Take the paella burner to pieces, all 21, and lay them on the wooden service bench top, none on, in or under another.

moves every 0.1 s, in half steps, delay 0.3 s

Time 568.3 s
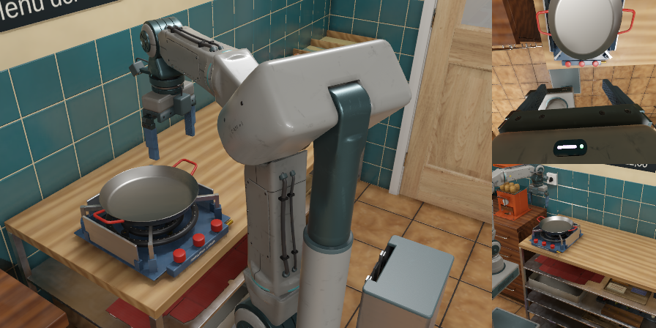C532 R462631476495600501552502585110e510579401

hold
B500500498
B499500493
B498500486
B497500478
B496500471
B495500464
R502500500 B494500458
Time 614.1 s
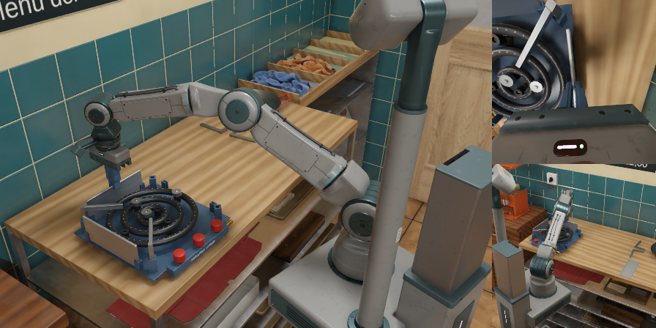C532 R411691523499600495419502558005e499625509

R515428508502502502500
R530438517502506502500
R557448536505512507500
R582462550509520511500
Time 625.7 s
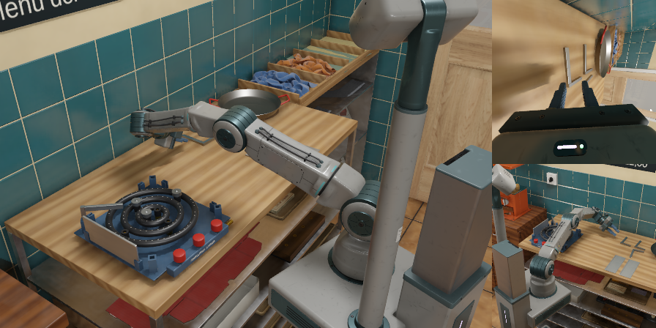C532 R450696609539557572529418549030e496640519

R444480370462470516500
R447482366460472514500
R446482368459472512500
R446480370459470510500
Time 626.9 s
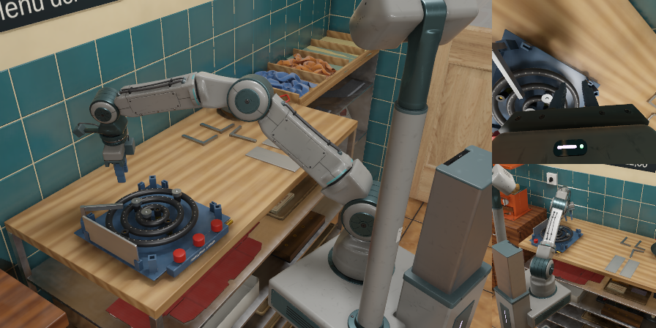C532 R414684521495599509491491599030e503617503

R478492442
R492498481
hold
hold
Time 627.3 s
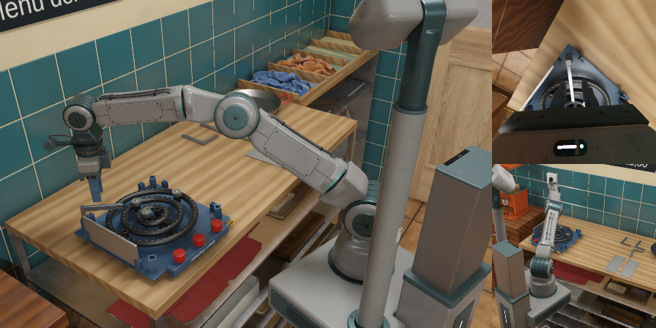C532 R406682499495600498484502599030e497623497

hold
hold
R500500502
R500500504
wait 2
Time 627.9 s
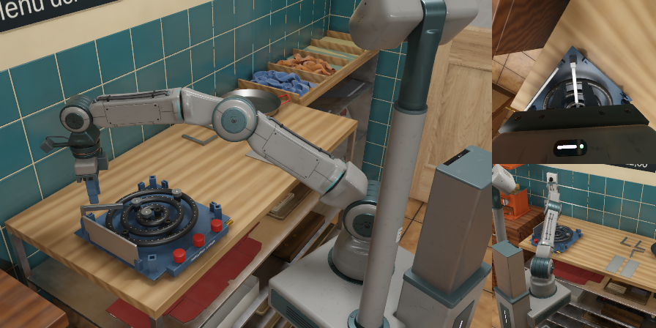C532 R406682499495600497484502599030e495624496

hold
R500520498
R500538498
R502542500e499506514
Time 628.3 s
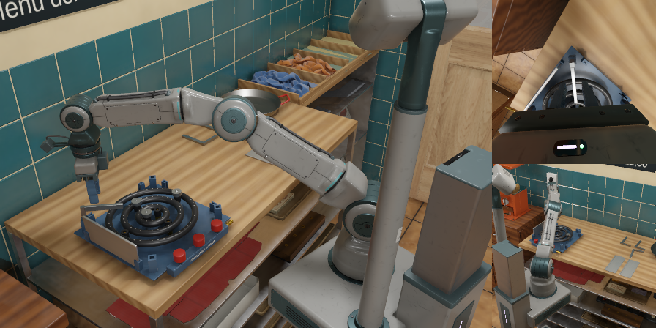C532 R406682499495600497484502599030e495624496

R502534502
R500520502
R500506500
hold
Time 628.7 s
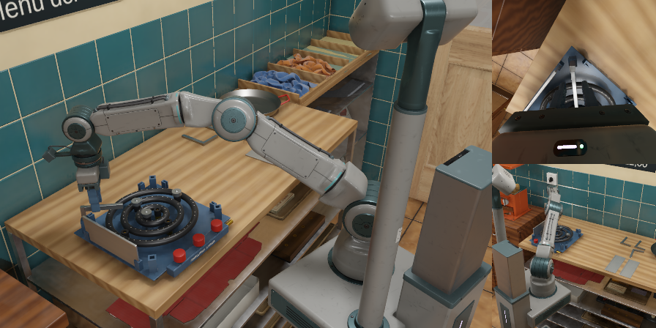C532 R406690499495600497484502599030e495625498

R502498500500500500470
hold
hold
hold
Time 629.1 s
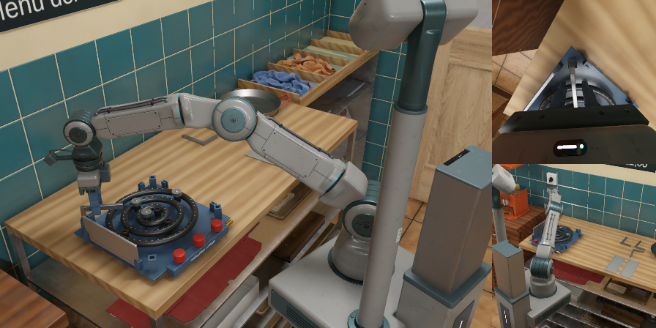C532 R406691499495600497484502599030e495625498

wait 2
R502466500
R504434502
R506418503
R511424509
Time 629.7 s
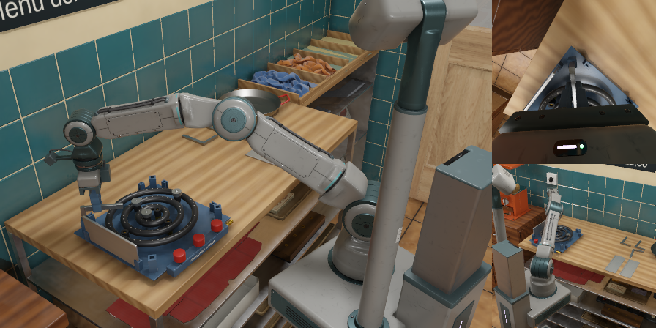C532 R406691499495600497484502599007e495625498

R521436530504502500500
R533450555506504501500
R546468583512510501500
R561484600520514502500
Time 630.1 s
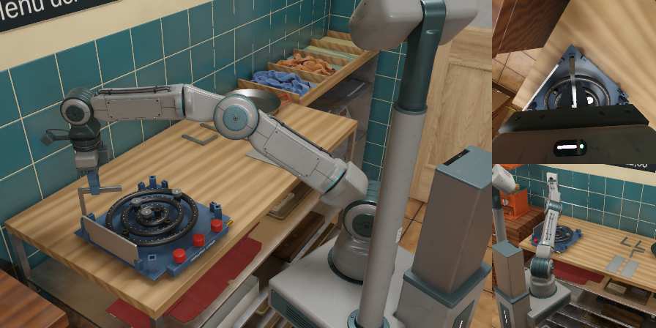C532 R407675500495600497484502599007e497623496

R570494609528518501500
R574502612532524501500
R576510612534526499500
R579512614536526498500
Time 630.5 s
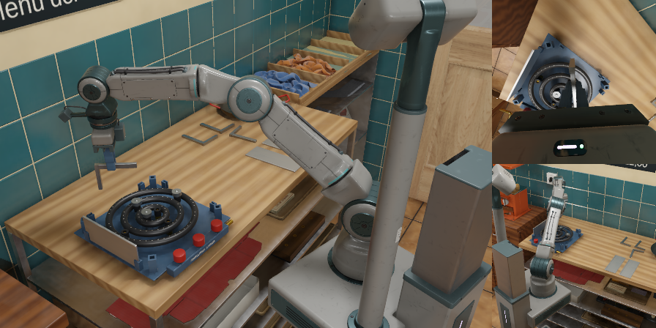C532 R417668517494600507491492599007e506612501

R579516614535526495500
R579522616535526493500
R577524616535526491500
R574526612535526491500e499506514
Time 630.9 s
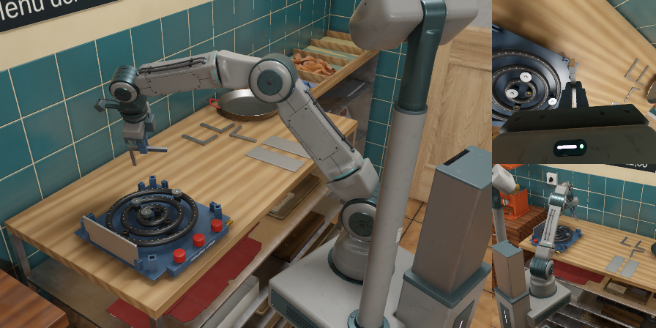C532 R436670545500593536511464593007e519601502

R572532607535524489500e490514519
R574538608533524487500
R574540604534526485500
R575542602532526485500
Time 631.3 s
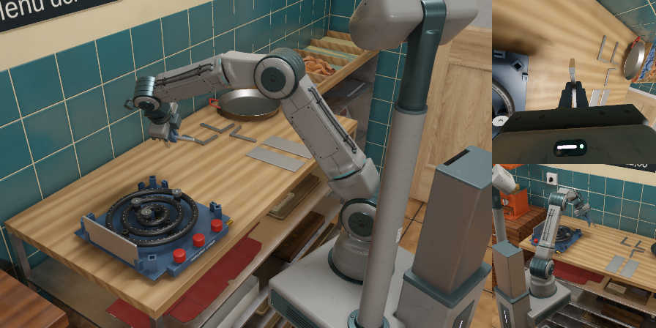C532 R453676570514581557525441577007e520601505

R571544599528522485500
R567546597523518486500
R560552584515512491500
R548558567509506495500
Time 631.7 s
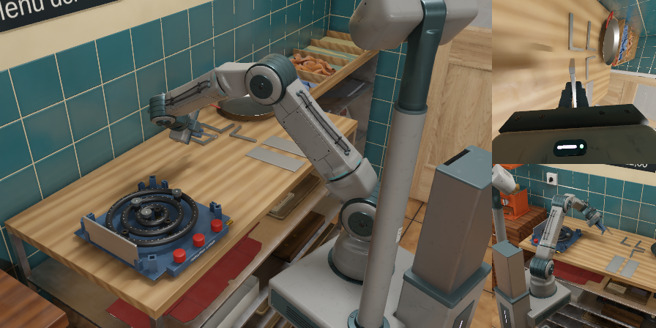C532 R470684593534563570530422556007e513610510

R526554541
R508546517502500498500
R500526502
R498510500500500500540
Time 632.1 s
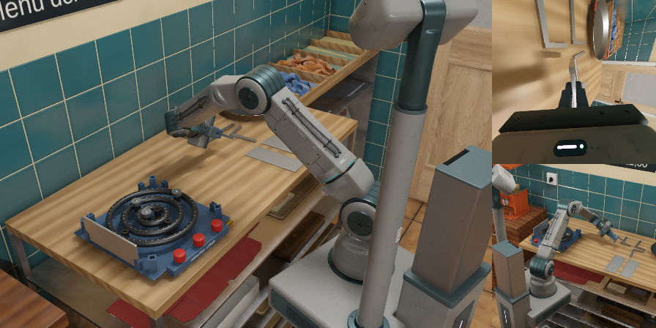C532 R483696610544554572529416545007e509619518

R500500500500500502540
R500500500500500500539
hold
hold
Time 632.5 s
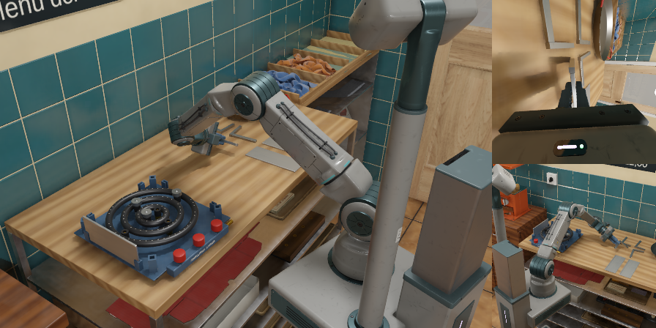C532 R483701611544553573528415545022e508621519

hold
hold
hold
hold
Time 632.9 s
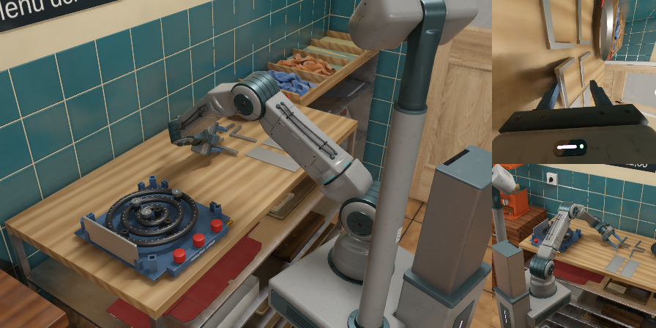C532 R483701611544553572528415545061e508621519

R488500481
R474496459500500500469
R465484442500500502500
R464472434496500504500
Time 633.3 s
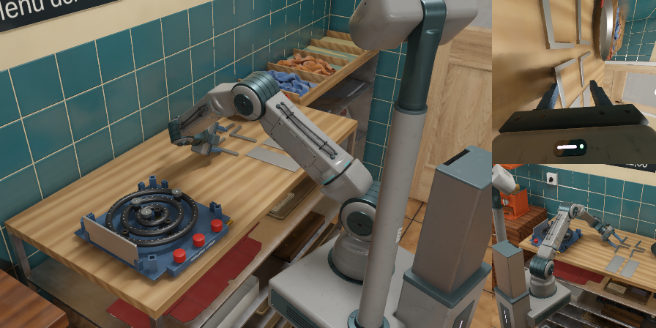C532 R483701611544553573528415545061e508621519

R458466414491500505500
R450468393485502509500
R447472382479502514500e519462470
R447476380474502520500
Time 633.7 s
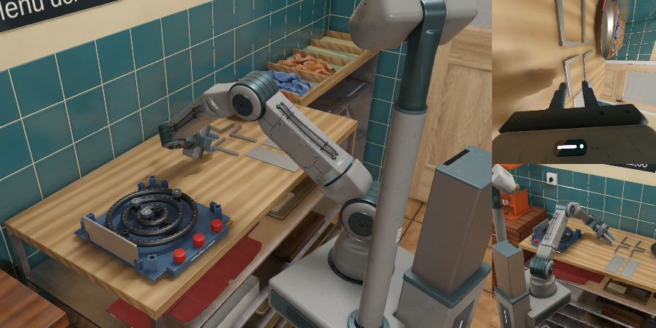C532 R475697597543555571530417547030e507616510

R448478378470502521500
R444480374468502521500
R442484372468502521500
R442486372470502521500
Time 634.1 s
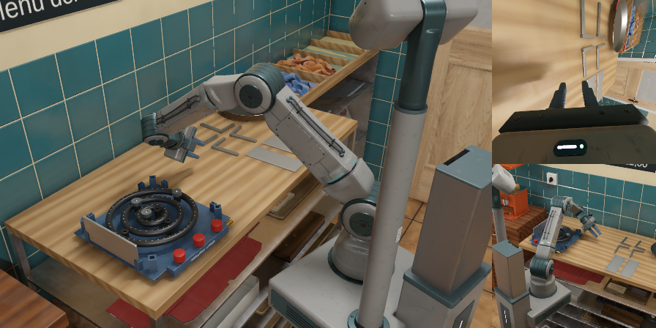C532 R463691572536571561540430559030e512608504

R440488372470502521500
R438488369468502521500
R438488369468502521500
R438488369470502521500
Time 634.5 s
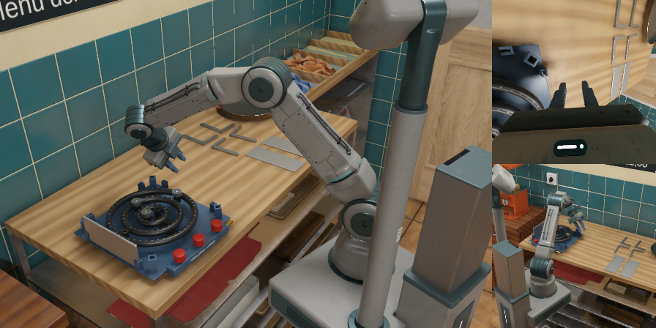C532 R450688544523587543550451572030e514604498

R443490368470502521500
R444490370470502521500
R442490372474500520500
R440490376478500516500
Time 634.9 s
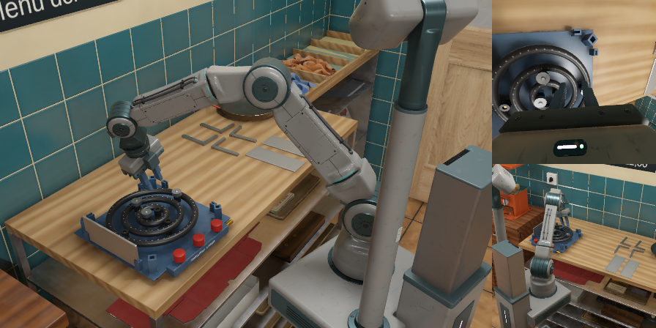C532 R439686519511596524555474579030e513603495

R445490384485502511500
R455492401491502507500
R475496443496500504500
R492498483
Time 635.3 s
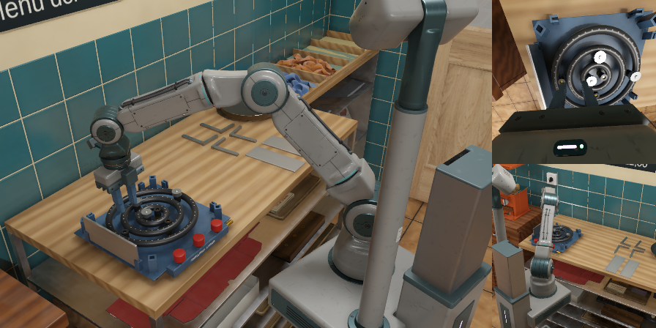C532 R426684491498600506558497582030e511605490

hold
hold
R500520500
R500538500e493510509
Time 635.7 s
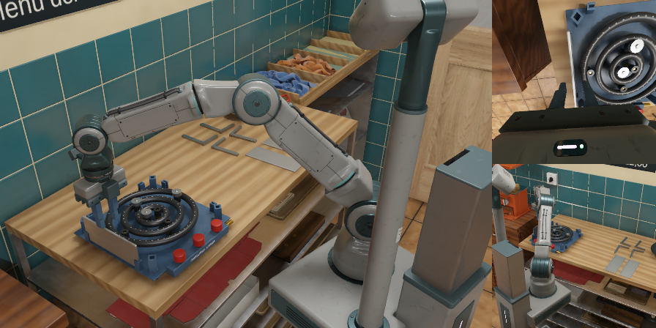C532 R420682477495600502558502581030e506608486

R500542502
R500534502
R502518500
hold
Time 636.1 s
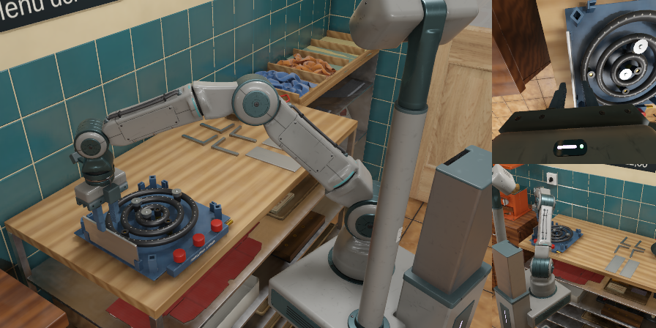C532 R420688477495600501558502581030e505609487

R500500500
R500500500500500500470
hold
hold
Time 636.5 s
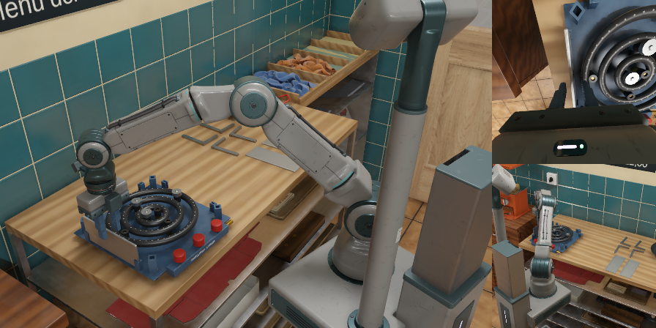C532 R420691477495600501558502581030e505610487

hold
hold
hold
R500470500
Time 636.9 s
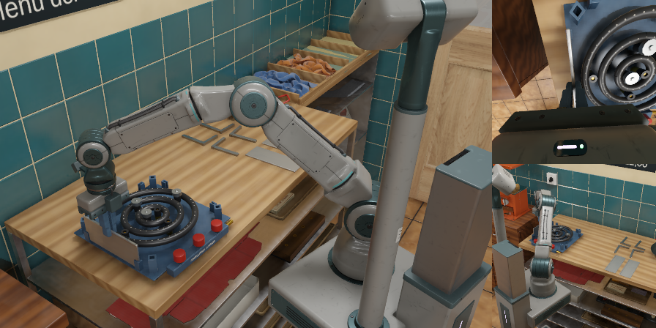C532 R420691477495600501558502581005e505610487

R502438502
R513420513502500500500
R525420529504500498500
R547434551507500493500
R567450571513500489500
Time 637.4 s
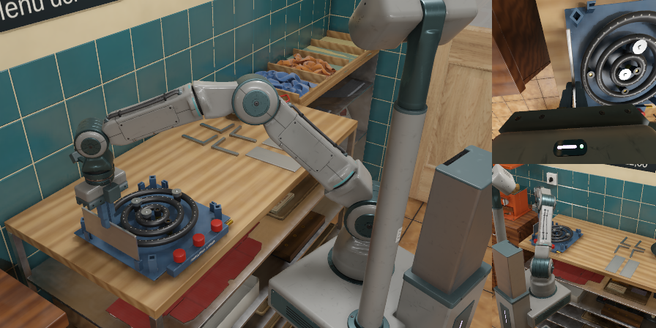C532 R421681478495600502558501581005e508607487

R582468588519498486500
R593482599524498482500
R598498604528500479500
R600508604530500477500
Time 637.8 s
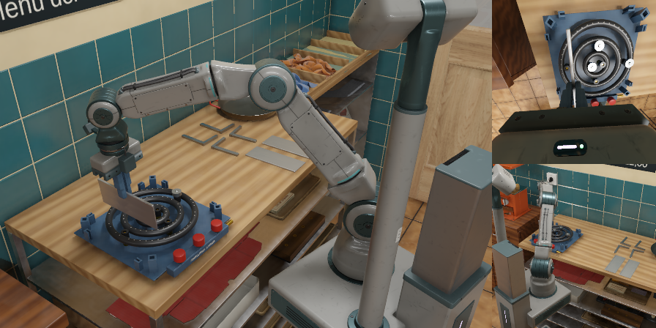C532 R432670490500600509558492581005e515601488

R599518600530498477500
R597526600530498479500
R597528600530500479500
R597528600530500479500
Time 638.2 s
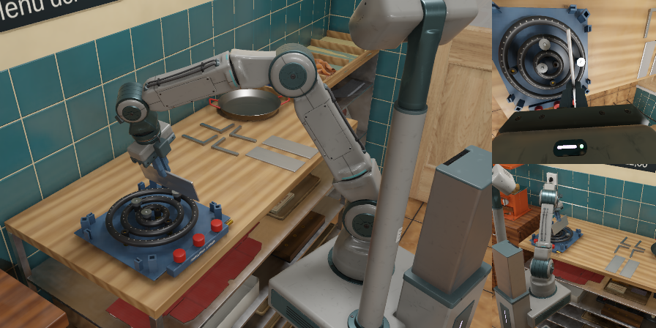C532 R456670515517593532553464577005e528592489

R593534599532498477500
R591538599532498477500
R589540599530498479500
R589540599528498481500
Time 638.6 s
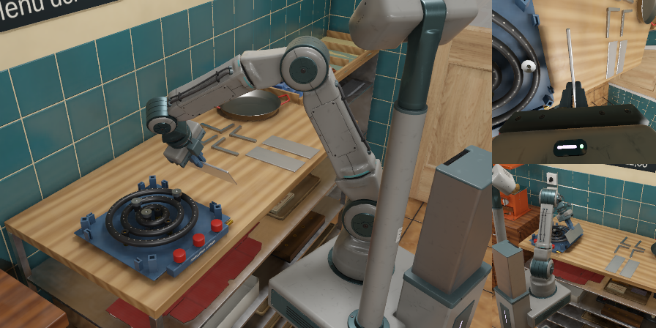C532 R474676534529582549546443568005e532590490

R587548593526498482500e483514530
R584556587524500484500
R575560578517500488500
R560562562509498493500
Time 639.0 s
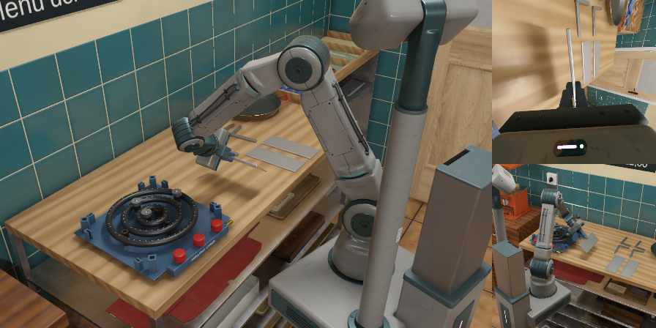C532 R496685557541562567534422552005e531591494

R539558538504498496500
R517548516
R504528502
R500510500500500500540
